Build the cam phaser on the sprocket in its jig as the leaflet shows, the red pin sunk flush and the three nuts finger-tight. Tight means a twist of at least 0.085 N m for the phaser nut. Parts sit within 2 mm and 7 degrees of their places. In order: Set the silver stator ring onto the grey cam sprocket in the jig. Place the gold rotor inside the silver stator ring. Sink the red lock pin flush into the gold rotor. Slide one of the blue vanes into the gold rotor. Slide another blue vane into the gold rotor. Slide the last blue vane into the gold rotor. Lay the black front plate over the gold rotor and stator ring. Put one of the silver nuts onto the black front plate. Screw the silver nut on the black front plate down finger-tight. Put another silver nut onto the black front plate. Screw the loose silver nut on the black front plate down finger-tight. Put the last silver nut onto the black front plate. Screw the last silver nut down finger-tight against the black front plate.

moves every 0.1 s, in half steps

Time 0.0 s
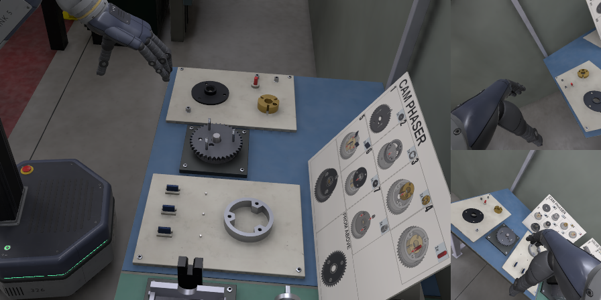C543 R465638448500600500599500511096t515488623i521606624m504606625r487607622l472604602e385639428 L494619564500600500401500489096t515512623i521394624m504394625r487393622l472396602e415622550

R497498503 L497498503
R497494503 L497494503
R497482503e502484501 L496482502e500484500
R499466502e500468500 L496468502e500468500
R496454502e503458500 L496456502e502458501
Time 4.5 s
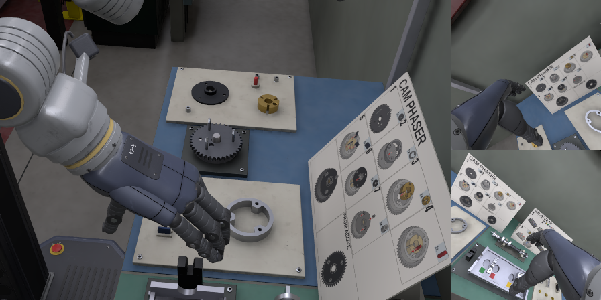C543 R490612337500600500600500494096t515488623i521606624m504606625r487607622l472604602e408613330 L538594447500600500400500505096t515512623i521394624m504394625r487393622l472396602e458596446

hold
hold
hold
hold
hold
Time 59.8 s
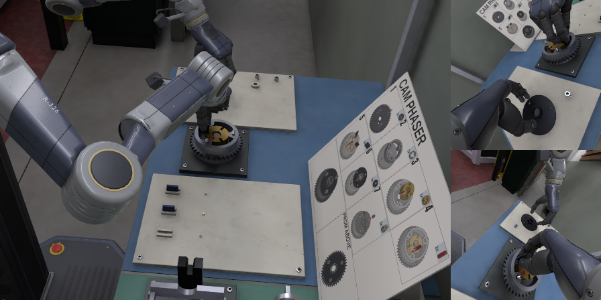C543 R498683464500600500505500600000t515540624i523555625m506555625r490542556l478542551e465630369 L501688516500600500416500554047t515484624i524422625m506422625r490460566l479461560e407654550

hold
hold
R500498500486500501500
R503498503475500502500
R502498504483500501500
R499500502494500500500
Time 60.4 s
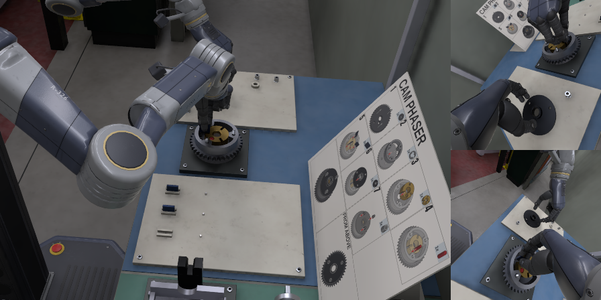C543 R498683464499599488505512599000t515540624i523555625m506555625r490542556l478542551e470625373 L501689516500600500416500554047t515484624i524422625m506422625r490460566l479461560e407654550

R497502497t501514495
R497502497
R496502499
R494502500
R493500502
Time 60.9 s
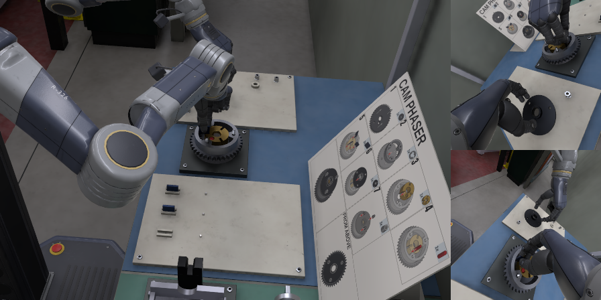C543 R498683464499599488505512599000t515540624i523555625m506555625r490542556l478542551e470626373 L501688516500600500416500554047t515484624i524422625m506422625r490460566l479461560e407654550

R496500502
R497502503503500500500
R499502502506500500500
R498500493514500499500
R499502489520500499500
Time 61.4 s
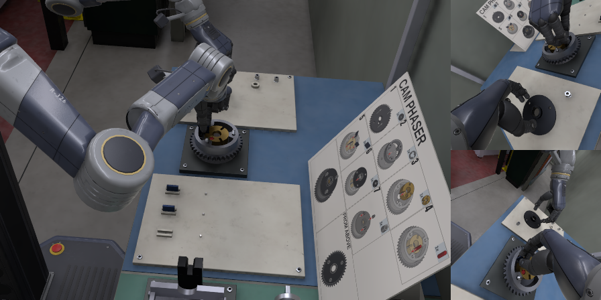C543 R498684464499600493505507600000t514540624i523555625m506555625r490542556l478542551e468628371 L501688516500600500416500554047t515484624i524422625m506422625r490460566l479461560e407654550

R501502490514500499500
R498500496506500500500
hold
hold
R498502499
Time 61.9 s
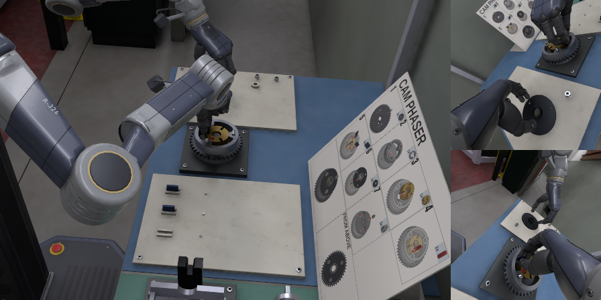C543 R498684464500600500505500600000t514540624i523555625m506555625r490542556l478542551e464631369 L501688516500600500416500554047t515484624i524422625m506422625r490460566l479461560e407654550

hold
R498502499
hold
hold
hold
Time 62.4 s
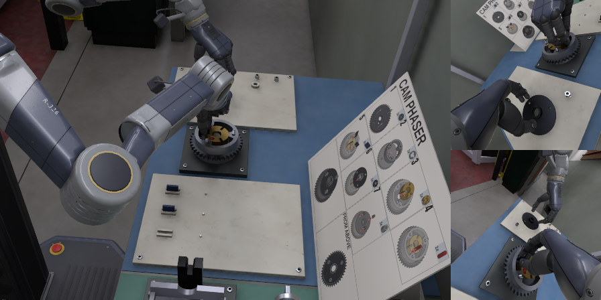C543 R498685464500600500505500600000t515540624i523555625m506555625r490542556l478542551e464631369 L501688516500600500416500554047t515484624i524422625m506422625r490460566l479461560e407654550

Rt500508498i500496499m500496498
Rt499500500i500499500m500499500
Rt500499500i500502500m500502500
Rt500498500i500503500m500503500
Rt500497500i500504500m500504500
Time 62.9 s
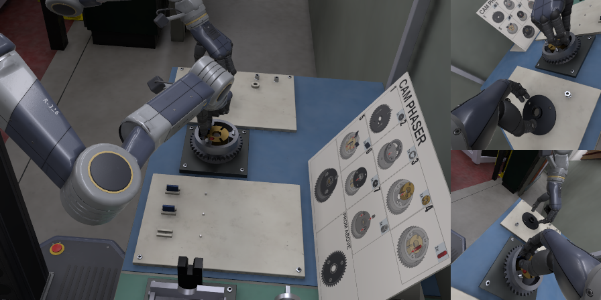C543 R498685464500600500505500600005t514537625i524557625m506556625r490542556l478542551e464631369 L501688516500600500416500554047t515484624i524422625m506422625r490460566l479461560e407654550

Ri500504500m500504500
Ri500501500
Rm500504501
Rt500499499m500504501
Rm500505501
hold
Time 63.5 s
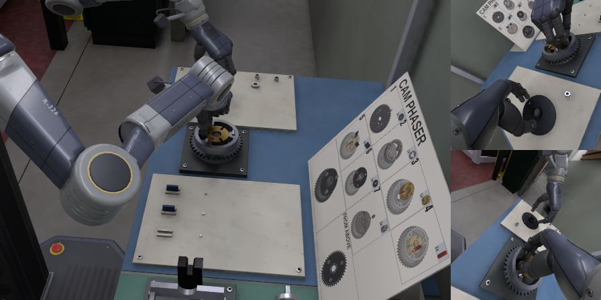C543 R498685463500600500505500600009t514534624i524559626m506558624r490542556l478542551e464631369 L501688516500600500416500554047t515484624i524422625m506422625r490460566l479461560e407654550

Rm500505501
Rm500505502
Rm500506502
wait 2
R496482502t501497500i500503500m500510502r500500503l500499504e508486497
R496466499i500504500r500499504l500499503
R492462479i500503500m500503500r500498507l501498506
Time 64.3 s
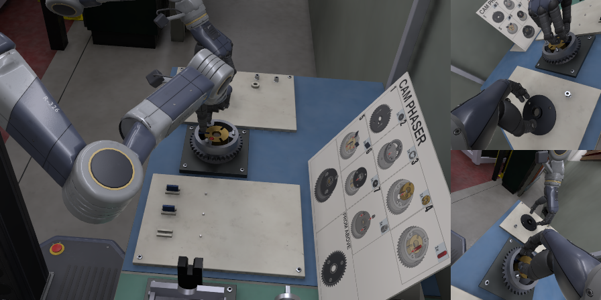C543 R498680463500600500505500600018t515532624i524562625m506568627r490542559l478541554e465629368 L501689516500600500416500554047t515484624i524422625m506422625r490460566l479461560e407654550

R483468456m500496499r500499504l500500503
R476484431r500500504l500500503
R469500414r500500502l500500502e442502436
R464506407r500500502e430502434 L497498497
R465506406r500500502e424504438
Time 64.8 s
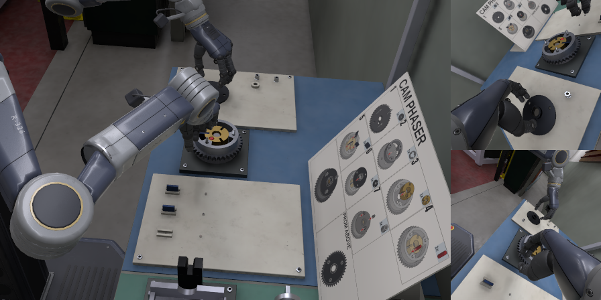C543 R491678441500600500505500600017t515531624i524562626m506563626r490541564l478540558e452628353 L501688516500600500416500554047t515484624i524422625m506422625r490460566l479461560e407654550

R467506407r500500502l500500501e420502446
R467508410r500499501e420498454
R471508418r500499501e427496462
R473510428499502502500l501499501e434498472
R481520446e451502483
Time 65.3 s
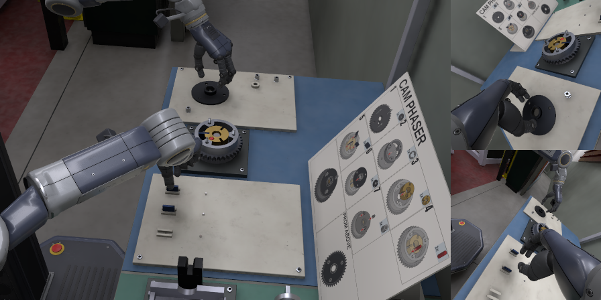C543 R483681419500600500506500600017t515531624i524562626m506563625r490540566l479539559e431629340 L501688516500600500416500554047t515484624i524422625m506422625r490460566l479461560e407654550

R488532465e467508495
R493536483e485510502
R497530497
R499518502
hold
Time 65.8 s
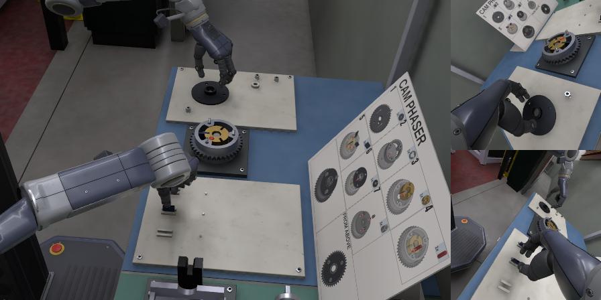C543 R482688416500600500506500600017t515531624i524562626m506563625r490540566l479539560e426631340 L501688516500600500416500554047t515484624i524422625m506422625r490460566l479461560e407653550

hold
hold
R498512499
R497524500
R497526500501500498500
R497522500
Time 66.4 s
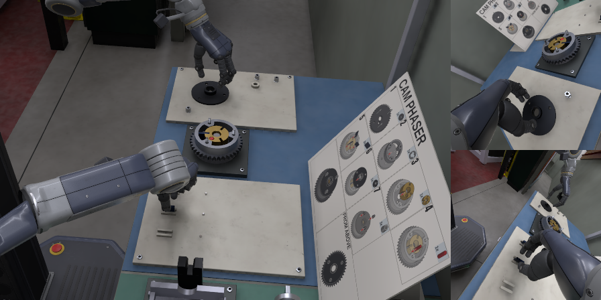C543 R482692416500600500506500600017t515531624i524562626m506563625r490540566l479539560e425633341 L501688516500600500416500554047t515484624i524422625m506422625r490460566l479461560e407653550

R497516500
R497512500
R497508500
hold
hold
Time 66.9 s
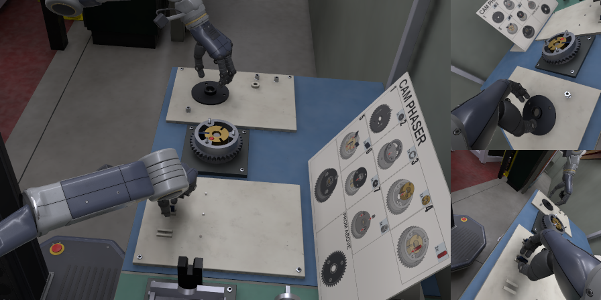C543 R482696416500600500506500600017t515531624i524562626m506563625r490540566l479539560e424635342 L501688516500600500416500554047t515484624i524422625m506422625r490460566l479461560e407653550

Rt500503500i500495500m500495500
Rt500504500
Ri500494500m500495500
Rt500504501i500494500m500494500
Rt500503500i500494500m500495500
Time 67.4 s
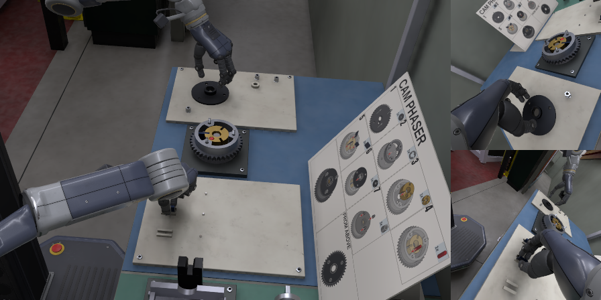C543 R482695416500600500506500600005t515536625i524555626m506556626r490540566l479539560e424634342 L501688516500600500416500554047t515484624i524422625m506422625r490460566l479461560e407653550

Rt500504500i500494500m500494500
Ri500498499m500497499
Rt500507498i499496498m500498498r500500499l500500499
Rt501513496i498494497m500496497r500500497l500500498
Rt502517494i498494497m500494497l501500497
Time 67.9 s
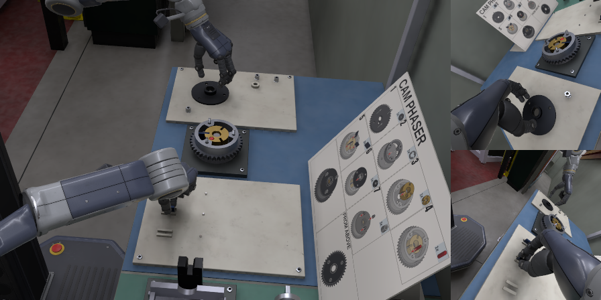C543 R482695416500600500506500600001t515537625i524552626m506553625r490540565l479539558e424634342 L501688516500600500416500554047t515484624i524422625m506422625r490460566l479461560e407653550

Ri498494497r500500497
R498496499i499494497m500495498r500500497l501501497
R498486499i499494497r500500497
R498474499t502515495i499494497r500500497l500500498
R498462499500504500500i498494497r500500497l500500498
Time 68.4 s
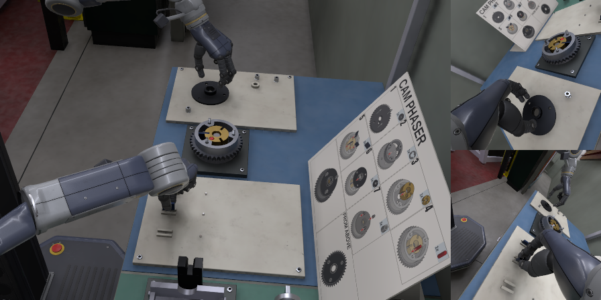C543 R482692416500600500507500600000t514537625i524550626m507553625r491540560l479540554e424633342 L501688516500600500416500554047t515484624i524422625m506422625r490460566l479461560e407653550

R502454504500510500500i498496498m499494497l500500498e505480488
R507448514500520500500e509480489
R513444527500530500500i499496498r499501498l500501498
R524448542500542500500
R533456556500550500500
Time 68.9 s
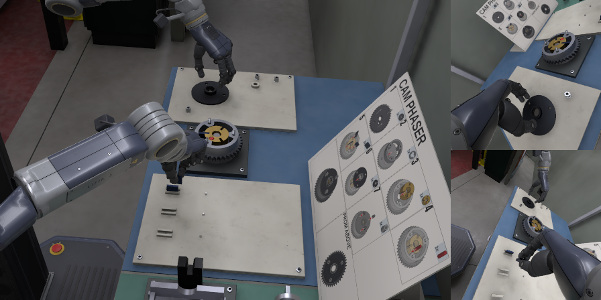C543 R487678423500600500535500594000t514537625i523551626m507553625r490540557l479541552e428630340 L501688516500600500416500554047t515484624i524422625m506422625r490460566l479461560e407654550

R543474567500556500500i499496498r500501499l500501499
R547492573500562500500
R545500574501560498500
R541500568501556498500t504515495i499496498r500502499
R537500561500548500500
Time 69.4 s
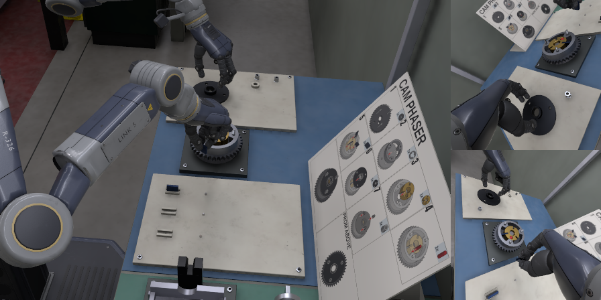C543 R499675443500600500578500563000t514537625i523551626m507553625r490542556l478542551e444639354 L501688516500600500416500554047t515484624i524422625m506422625r490460566l479461560e407654550

R533502556500542500500
R532504549498534499500
R528504543498528499500
R524506540501520498500
R518510531501510498500e525498532
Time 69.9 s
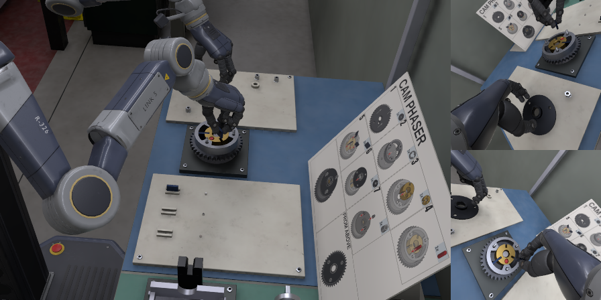C543 R507677456499600500592500540000t514537625i523551626m507553625r490543556l478542551e455643372 L501688516500600500416500554047t515484624i524422625m506422625r490460566l479461560e407654550

R511518518e514498518
R505524507498502499500e501504508
R499522502
R497516500
Rt504516494i499496498
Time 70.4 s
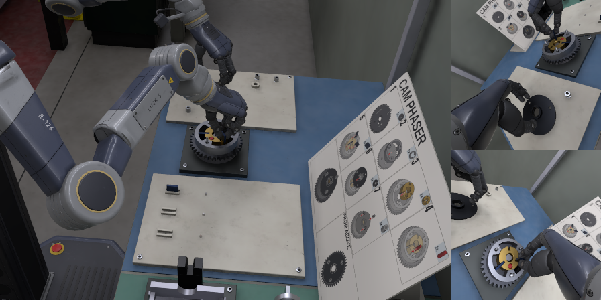C543 R509682458500600499592500539000t514537625i523551626m507553625r490543556l478542551e456644375 L501688516500600500416500554047t515484624i524422625m506422625r490460566l479461560e407653550

R497502497
hold
hold
R503500500497510513500
R506500500493518523500
R504500501494512516500
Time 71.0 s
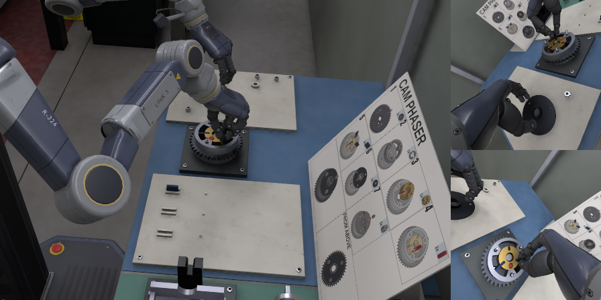C543 R509683457491600497594509532000t515537624i524551626m507553625r490543556l478542551e460642378 L501688516500600500416500554047t515484624i524422625m506422625r490460566l479461560e407653550

hold
R497502497
R497502497
R498502496
R501502496
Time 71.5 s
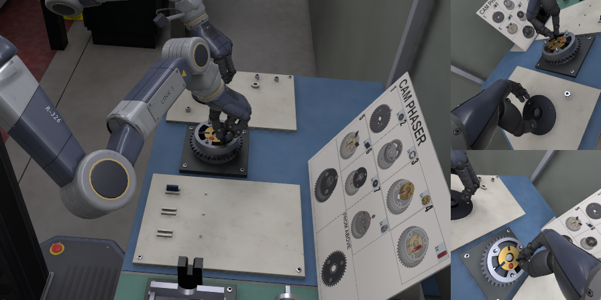C543 R509683457489599496594512531000t515537624i524551626m507553625r490543556l478542551e460642379 L501688516500600500416500554047t515484624i524422625m506422625r490460566l479461560e407653550

Rt505516495i499497498
R503500497
R503502497501500498500
R501502498502500494500
R494504498505500486500
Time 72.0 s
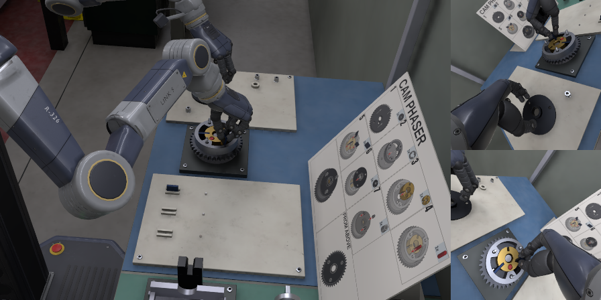C543 R510684457490599497595510531000t516537625i523551626m506553625r490543556l478542551e460643379 L501688516500600500416500554047t515484624i524422625m506422625r490460566l479461560e407653550

R487506497507500480500
R489504498505500486500e479512487
hold
hold
R497500500
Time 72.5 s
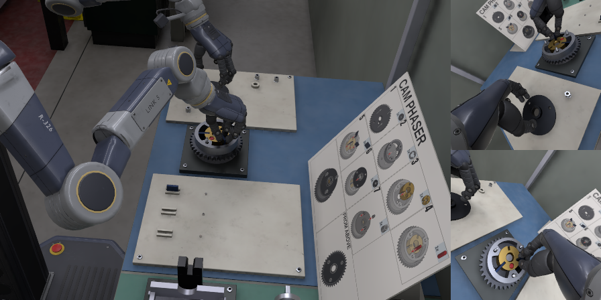C543 R509685457500600500595500531000t515537625i523551626m507553625r490543556l478542551e455645376 L501688516500600500416500554047t515484624i524422625m506422625r490460566l479461560e407654550

R497502500
R498502499
hold
hold
hold
hold
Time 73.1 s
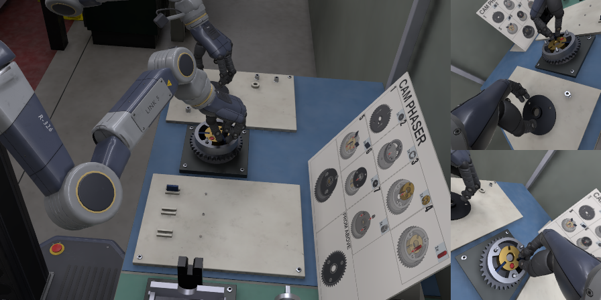C543 R509685457500600500595500531000t515537625i523551626m507553625r490543556l478542551e455645376 L501688516500600500416500554047t515484624i524422625m506422625r490460566l479461560e407653550

R498500499
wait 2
R498500499t502508497i500498499m499497498
Rt500501500i500501500m500499500
Rt500499500i500502501m500502500
Rt500498500i500503501m500503500
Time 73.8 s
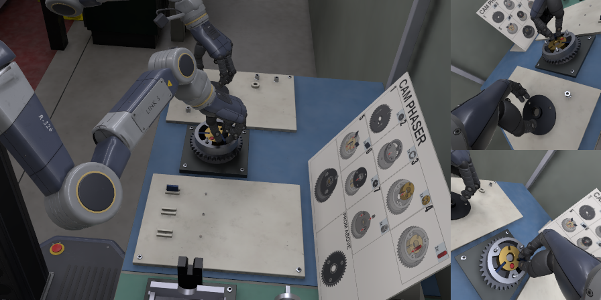C543 R509685457500600500595500531003t515535625i523551626m506555626r490543556l478542551e455646376 L501688516500600500416500554047t515484624i524422625m506422625r490460566l479461560e407654550

Rt501497500i500506501m500504500
Rt501496500i501510500m500505500r500499502l500499501
Rt500498500i500511501r500497503l500498505
Rt500501499i501509500m500502500r500498506l501498505
Ri500502499r500499504l501498504
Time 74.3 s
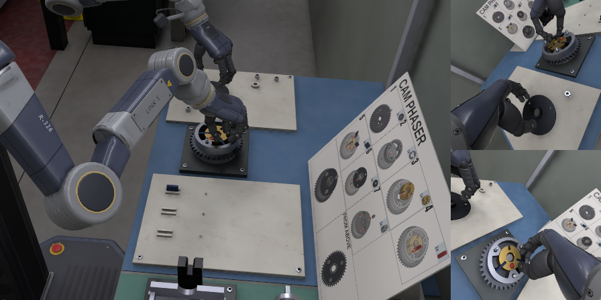C543 R509685457500600500595500531013t515533625i524562627m506560625r490540560l479539555e455646376 L501688516500600500416500554047t515484624i524422625m506422625r490460566l479461560e407653550

Rt500502500i500499498l501500504
Ri500498498r500500502l500500503
Ri500499499r500500502l500500503
Rr500500502
Ri500500501r500500502
Rr500500502
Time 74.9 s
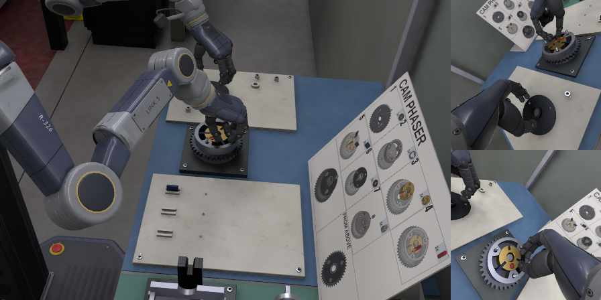C543 R509685457500600500595500531011t515534625i524560625m506560625r490540564l479539559e455646376 L501688516500600500416500554047t515484624i524422625m506422625r490460566l479461560e407653550

R497490497t500497500i500503501m500503500r500500502
R497470497500496500500i500502500
R486460488500484500500
R468466469500464500500
R454482452500446500500e462480422
